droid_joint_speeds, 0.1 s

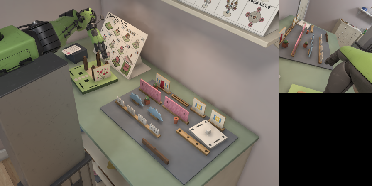R joints 59 50 7 -114 155, 308 -625 1024, -14 -6 -99, -89 44 10, 96, tips 15 -12 123, 23 101 126, 6 106 125, -10 40 66. Torso joints 839. Base. Camera -754 247 1859, 51 -57 -64, -74 -67 1

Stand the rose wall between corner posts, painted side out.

[-0.28, -0.10, 0.27, 0.00, 0.04, 0.23, 0.000, 0.034, 0.000, 0.000, -0.031, 0.000, -0.001, -0.032, 0.000, 0.000, 0.000, 0.000, 0.000, 0.000, 0.000, 0.00]
